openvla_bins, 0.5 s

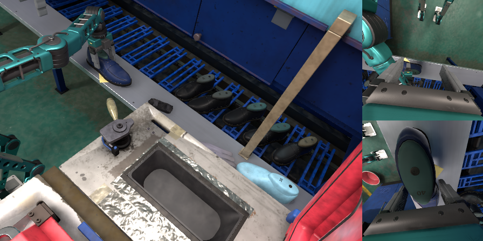R -342 -268 1159, -1 71 70, 61 -55 57, 80. L -482 -377 834, -17 60 78, -77 -58 27, 94. Camera 860, 18 -60 -78

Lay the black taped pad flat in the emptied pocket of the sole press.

181 144 93 127 122 112 217 128 128 128 128 128 128 255
